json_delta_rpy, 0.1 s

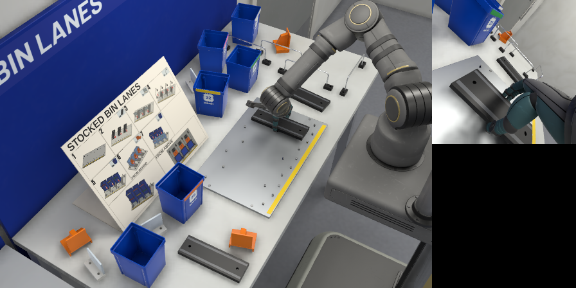R 421 -79 29, 2 0 -100, 0 -100 0, 52, tips 12 5 105, 17 70 105, 3 71 105. Base. Camera 6 989 1159, 35 -57 -74, -86 -52 -1

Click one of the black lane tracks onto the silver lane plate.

{"arm": {"position": {"x": 0.1, "y": 0.0, "z": -2.2}, "grip": 0.47}}
